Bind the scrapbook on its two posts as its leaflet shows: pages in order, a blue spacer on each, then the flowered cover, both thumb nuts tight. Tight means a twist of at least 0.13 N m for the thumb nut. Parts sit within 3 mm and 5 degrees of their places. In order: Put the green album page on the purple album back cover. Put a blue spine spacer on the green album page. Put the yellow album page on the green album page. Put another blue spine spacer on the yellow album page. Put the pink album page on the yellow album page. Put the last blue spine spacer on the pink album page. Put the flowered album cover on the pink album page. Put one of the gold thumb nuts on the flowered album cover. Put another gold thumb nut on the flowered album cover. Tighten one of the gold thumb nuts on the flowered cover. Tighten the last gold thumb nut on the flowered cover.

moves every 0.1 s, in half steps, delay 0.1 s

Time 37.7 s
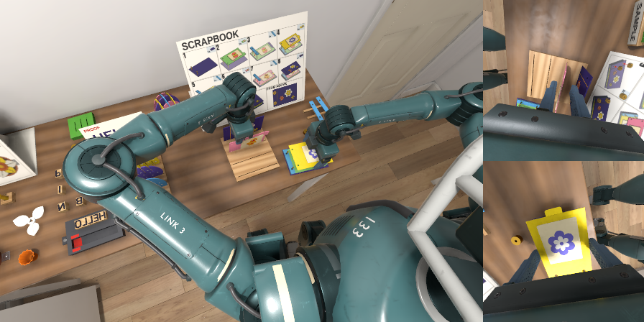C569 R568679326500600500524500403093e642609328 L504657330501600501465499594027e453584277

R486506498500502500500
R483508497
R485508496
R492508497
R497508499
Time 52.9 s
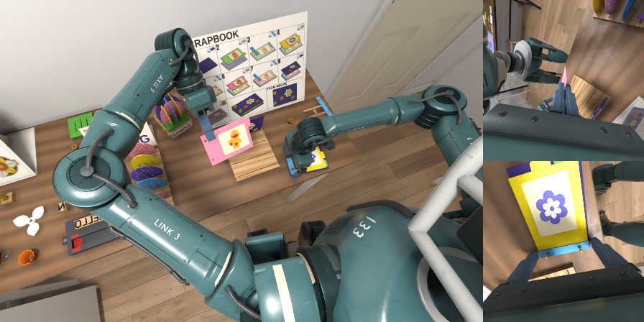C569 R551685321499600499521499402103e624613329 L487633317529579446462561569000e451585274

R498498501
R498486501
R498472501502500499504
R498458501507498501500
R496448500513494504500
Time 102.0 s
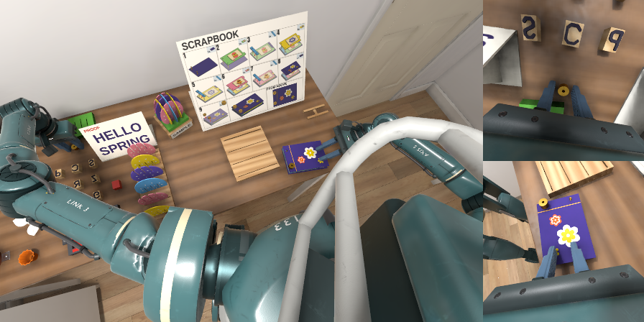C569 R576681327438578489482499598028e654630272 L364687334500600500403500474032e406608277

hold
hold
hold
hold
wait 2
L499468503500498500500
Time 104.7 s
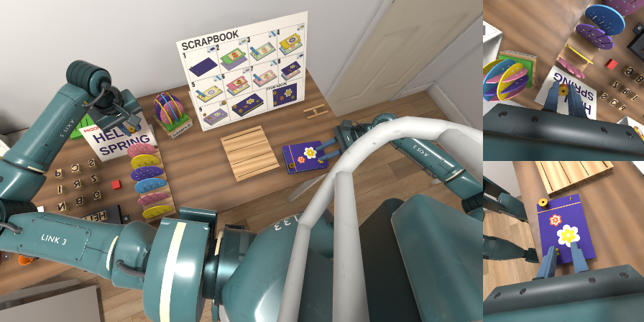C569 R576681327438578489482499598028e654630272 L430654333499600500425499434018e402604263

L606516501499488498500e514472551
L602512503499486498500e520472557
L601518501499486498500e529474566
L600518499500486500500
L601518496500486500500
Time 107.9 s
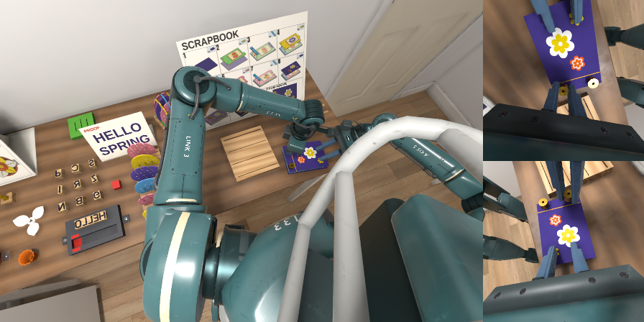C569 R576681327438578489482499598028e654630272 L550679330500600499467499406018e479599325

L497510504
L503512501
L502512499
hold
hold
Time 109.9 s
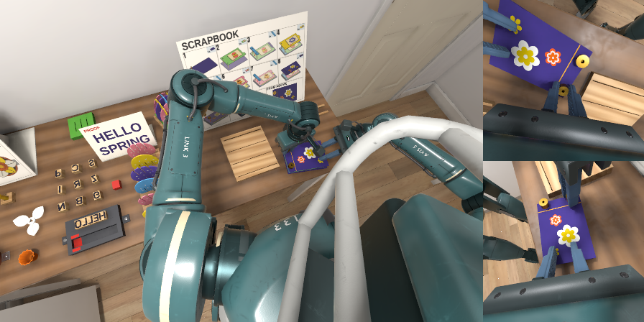C569 R576681327438578490482499598028e654630272 L549682331499600500406499467018e478601325

L502502504501614497500
L502502504501614497500
L504502503502614499500e504498500
L504504503501614497500
L505504502499614498500
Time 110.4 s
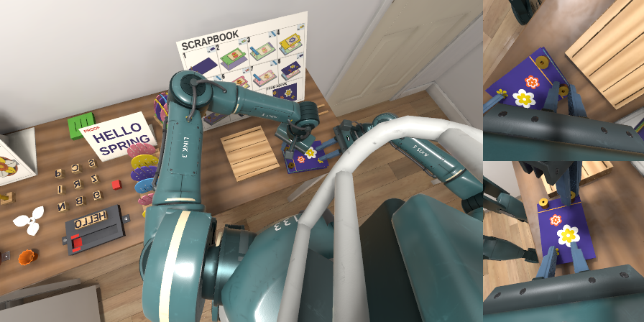C569 R576681327438578490482499598028e654630272 L549682331499600500426499567018e478602325

L505504502499616498500
L505504502501616497500
L505502502501614497500
L505504502499614498500
L506504499499614498500
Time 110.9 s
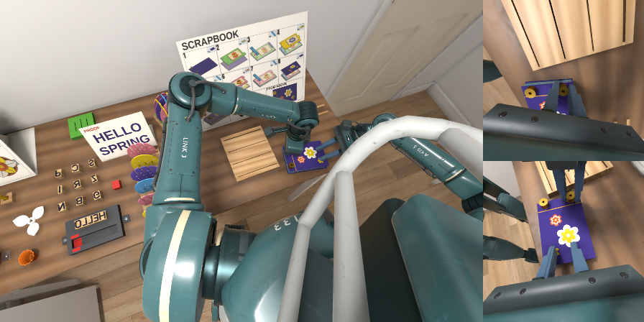C569 R576681327438578490482499598028e654630272 L548682330500600500525500597018e477603325

L506504499499616498500e504498500
L504502498499616498500
L504502498499614498500
L503504496499614498500
L503502496499614498500
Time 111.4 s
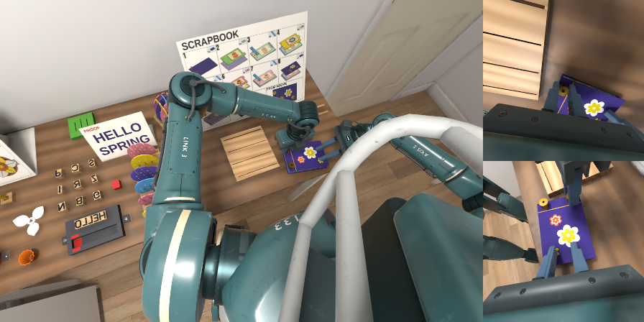C569 R576681327438578489482499598028e654629272 L548682331501600500597499523018e477603325

L503502496498616501500
L501502497498614501500
L501502497500614500500
L499502498500614500500
L499502498498608501500
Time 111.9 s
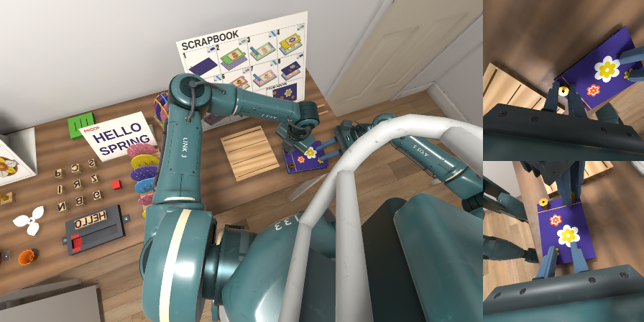C569 R576681327438578489482499598028e654629272 L548682331501600500566499425018e477604325

L497502499500566500500
L497502499500522500500
hold
hold
L498502501498500501515
L498502501498500501510
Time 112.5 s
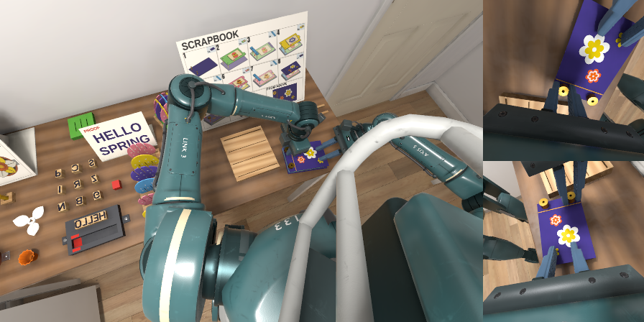C569 R576681327438578489482499598028e654629272 L548682331501600500531499405018e477604325

hold
hold
L500500500500492500500
Re499502503 L500500500500450500500e503492501
L501500502500408500500
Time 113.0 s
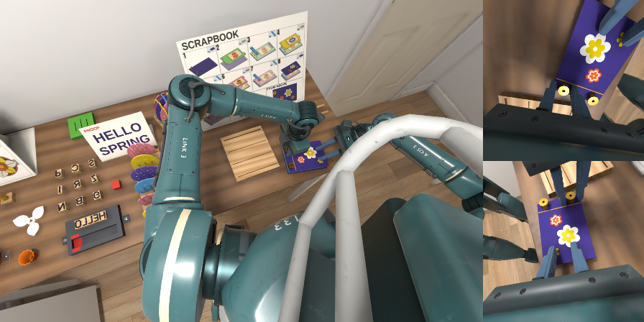C569 R576681327438578489482499598028e654629272 L548682331500600499533499406028e477605325

L503500501500388500500
L503500501498386501500
L500502500498386501500
L500502500500384500500
L500502500500384500500e504494500
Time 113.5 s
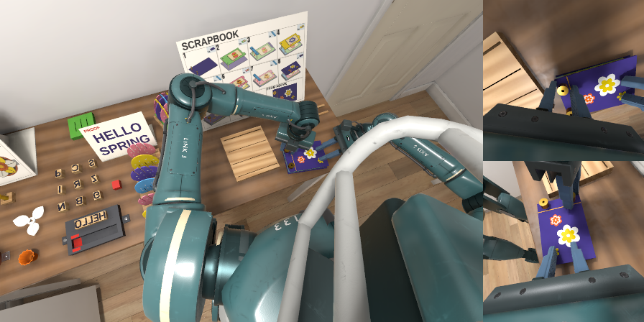C569 R576681327438578489482499598028e654629272 L548682330501600499597499476028e477604325

L500500500500386500500
L500500500500386500500
L500502500498384501500
L505500502499384498500
L503500501500384500500
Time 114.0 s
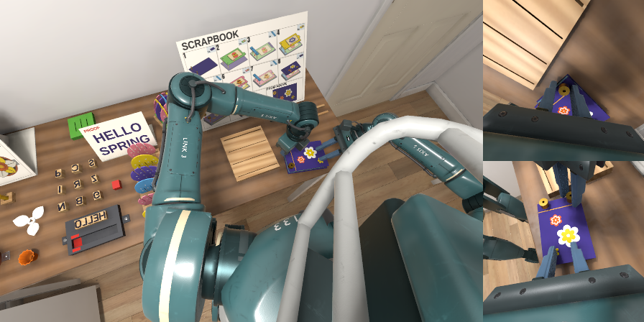C569 R576681327438578489482499598028e654629272 L548682330501600500566500575028e478603325

L500500500500386500500e500496500
L500500500500386500500
L501500502500386500500
L499502503500384500500e504494500
L499502503500384500500
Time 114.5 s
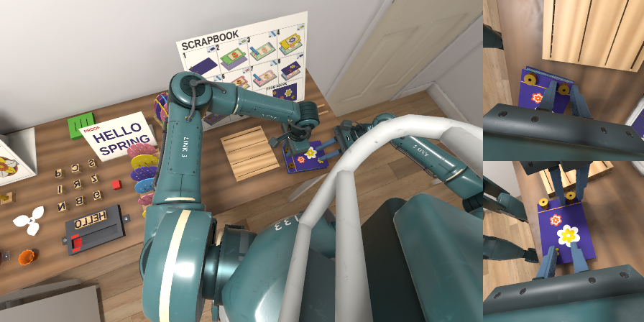C569 R576681327438578489482499598028e654629272 L549682330500600500463500593028e478603325

L501500502498384501500
L500500500498386501500
L500502500500386500500
L500502500500386500500e502490499
L500500500500384500500
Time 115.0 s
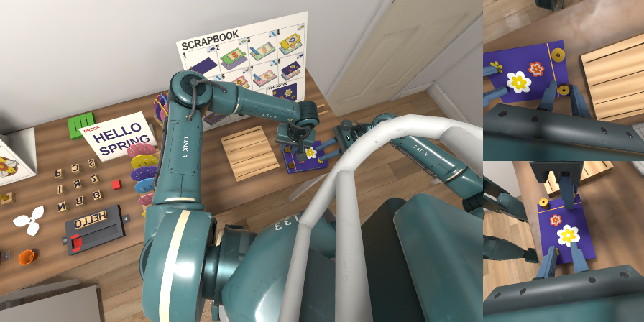C569 R576681327438578489482499598028e654629272 L549682331500600500400500510028e478602325

L500498500498384501500
L498500501498384501500
L504502503500386500500
L503502501500394500500
L500500500500432500500
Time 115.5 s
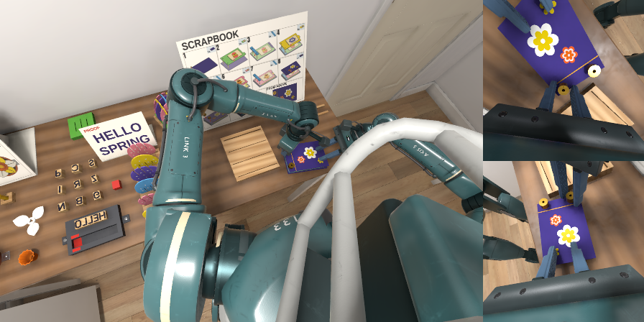C569 R576681327438578489482499598028e654630272 L548682331500600500437500422028e478600325

hold
hold
hold
L501502502498500501482
hold
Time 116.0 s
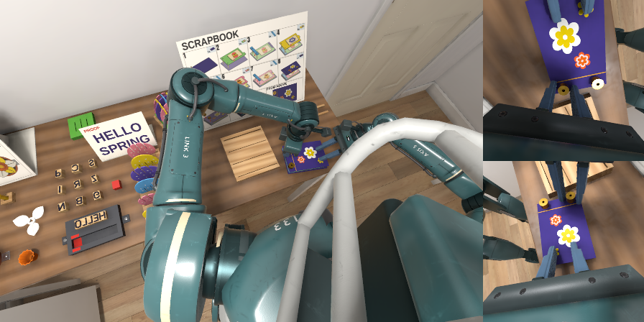C569 R576681327438578489482499598028e654630272 L548682331500600500473500404028e478600325

L500500500500500500500
hold
hold
hold
L501500502500526500500
L501500502500574500500
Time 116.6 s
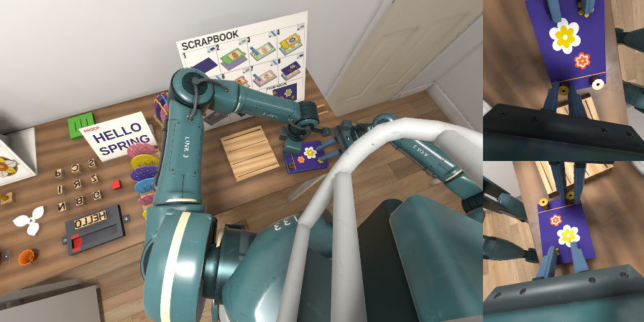C569 R576681327438578489482499598028e654630272 L548682331500600499470499404019e479600325

L502500504502604499500
L502500504502614499500
L502500504502614499500e500498500
L502500504500614500500
R499512498 L502500504500614500500
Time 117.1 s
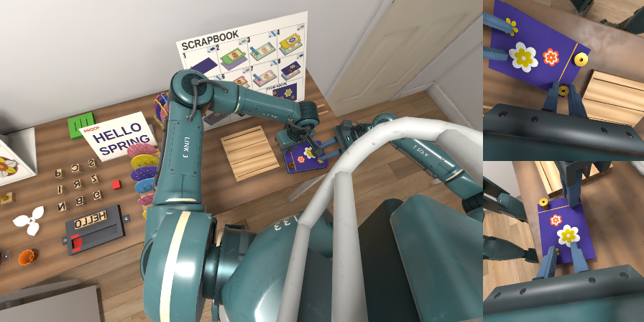C569 R576681327438578490482499598028e654630272 L549682331499600500407499462019e478601325

L503500501501616497500
L503500501501616497500
L504500500499614498500
L504500500500614500500
L504500500499616498500e504498500
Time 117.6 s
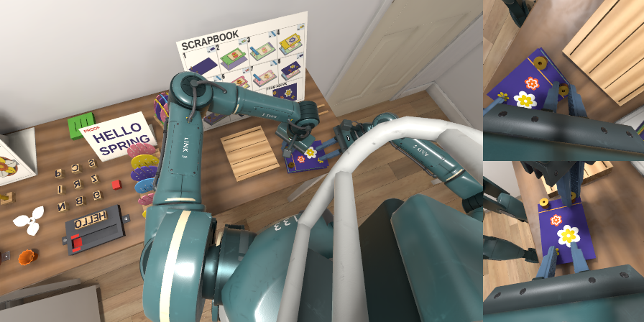C569 R576681327438578490482499598028e654629272 L549682331500600500431500573018e478603325

L504500498499616498500
L504500498499616498500
L504500498499616498500
L504502498499616498500
L503502496499616498500
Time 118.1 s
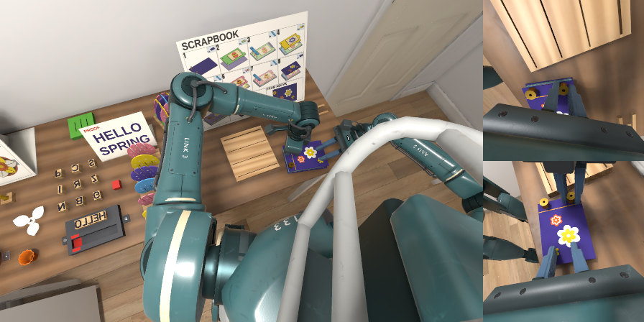C569 R576681327438578489482499598028e654630273 L549682331500600500533500594018e478603325

L503502496499616498500
L503502496499616498500e500500500
L503502496499616498500
L503502496500616500500
L503502496500616500500
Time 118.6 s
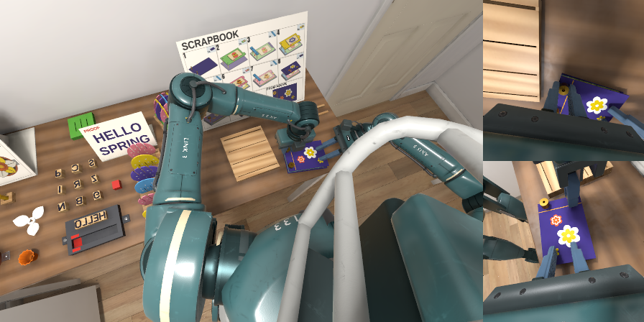C569 R576681327438578489482499598028e654629273 L548682330501600500597499524018e478604325

L503500496499616498500
L503500496497618499500
L503500496500616500500
L504500498500616500500e504498500
L504500498500588500500
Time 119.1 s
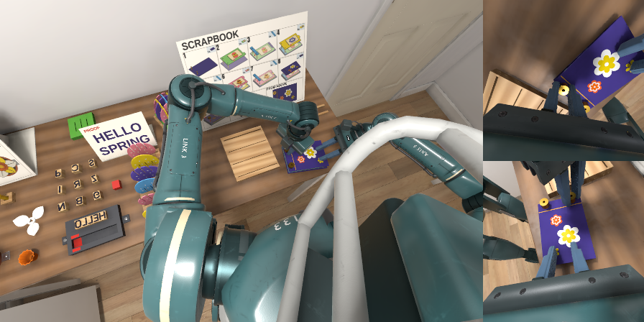C569 R576681327438578489482499598028e654629273 L548682331500600500565500424018e477605325

L504500498500542500500
hold
hold
L504500498500500500514
L504500498500500500510
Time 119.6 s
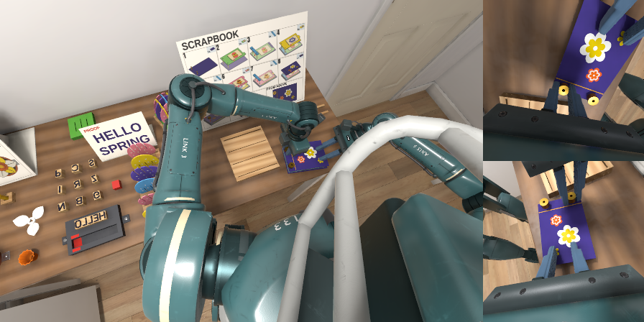C569 R576681327439578489482499598028e654629273 L548682331500600500530500405018e477604325

hold
hold
L498502501498492501500
L500502500498452501500
L500500500500408500500
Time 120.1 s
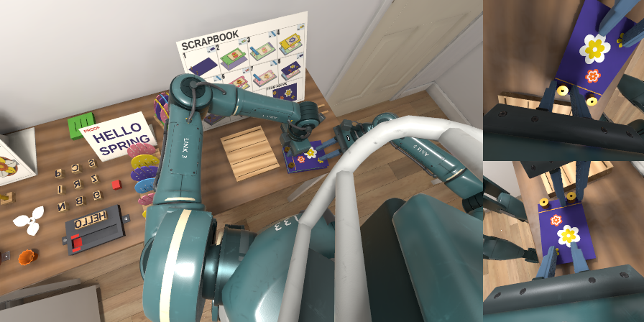C569 R576681327438578489482499598028e654629273 L548682331500600499537499407028e478604325

L501500502500388500500e497494499
L501502502500386500500
L503502501500384500500
L503502501500384500500
L503502501498386501500
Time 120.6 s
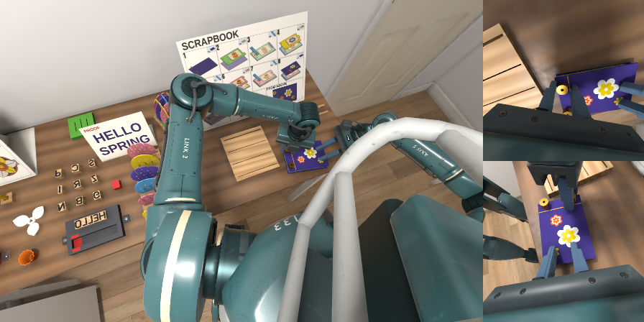C569 R576681327438578489482499598028e654630273 L549682330501600500599499487028e478604325

L501500502499386498500e500496500
L501500502500384500500
L501500502500384500500
L501502502500384500500
L498500501500384500500
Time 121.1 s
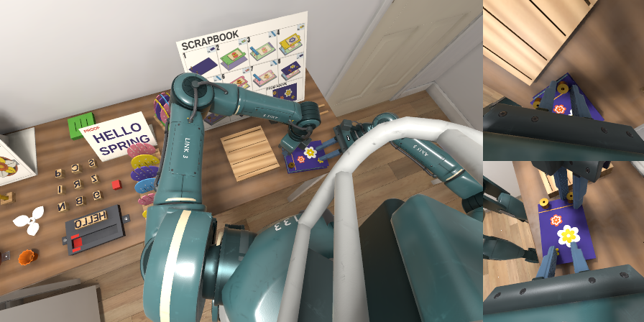C569 R576681327438578489482499598028e654630273 L550682330501600500557499582028e478604325

L498500501500386500500e500494500
L501500502500386500500
L501500502500384500500
L498502501497384499500e500498500
L498502501499384498500
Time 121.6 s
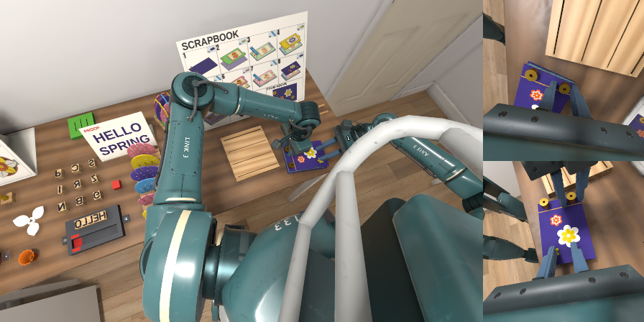C569 R576681327438578489482499598028e654629273 L550682331500600501453500588028e479603325

L499500503500386500500
L499500503498386501500
L500500500498384501500
L500500500499384503500e502490499
L500500500501386502500
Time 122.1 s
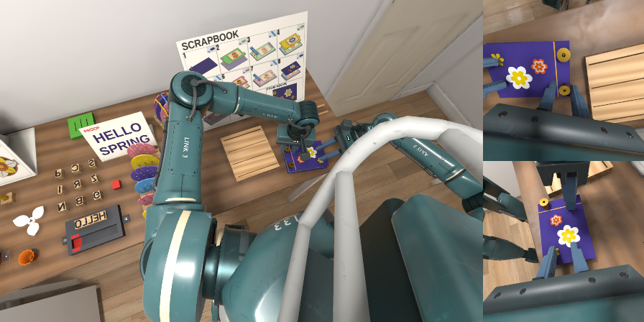C569 R576681327438578489482499598028e654629273 L549682331500600500400500499028e478602325

L502502499500384500500
L502502499500384500500
L500502500498384501500
L501500502498392501500
L501502502500434500500
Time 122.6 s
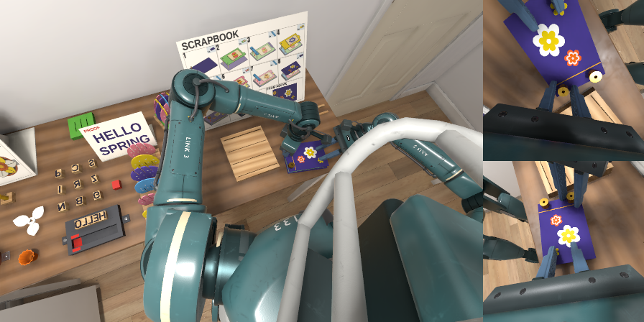C569 R576681327438578489482499598028e654630273 L549682331500600499455499411028e479601325

L501502502500476500500
hold
L500500500
L500500500500502500482
hold
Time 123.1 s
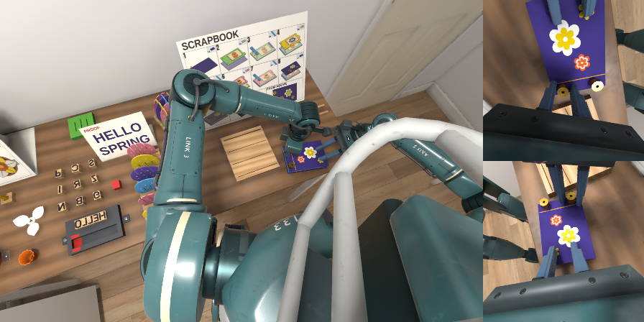C569 R576681327438578489482499598028e654630273 L549682331500600499473499404028e479601325

hold
hold
L500500500500508500500
L500500500500548500500e500498500
L498500501500592500500
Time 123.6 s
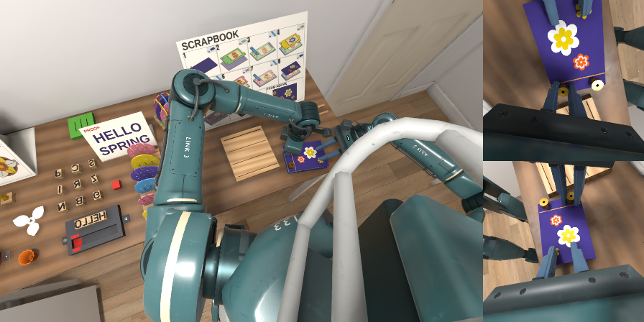C569 R576681327438578489482499598028e654630273 L549682331500600499466499406019e479601325

L498500501500612500500
L498500501500614500500
L498502501500614500500e500500500
L499502503500614500500
L499502503502616499500
